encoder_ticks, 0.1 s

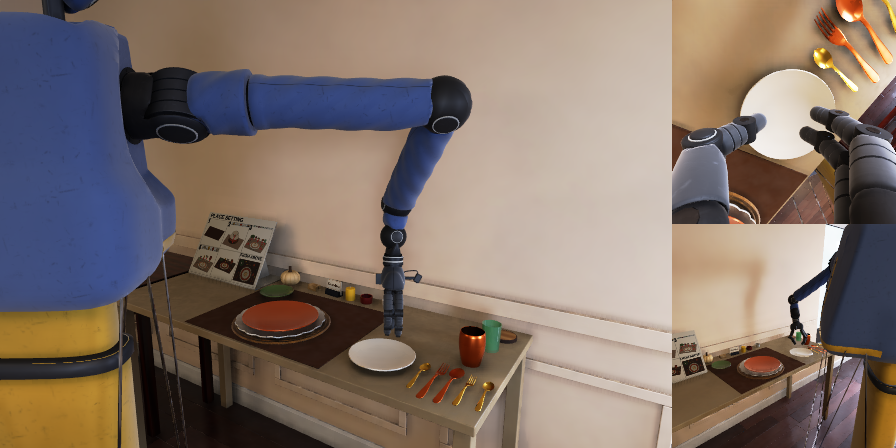R joints 61 96 -101 107 -61 -5 -76, 312 -749 94, -17 2 -98, -98 10 18, 50, tips 0 -35 176, 15 44 178, -15 33 178. Torso joints 870. Base. Camera -981 -546 676, 98 -3 -21, -3 -100 0
2745,3143,902,3260,1354,1987,1186,50,0,-35,176,15,44,178,-15,33,178,870,0,0,2048

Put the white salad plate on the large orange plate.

2745,3143,902,3260,1354,1987,1186,45,0,-32,176,15,42,178,-15,30,178,870,0,0,2048
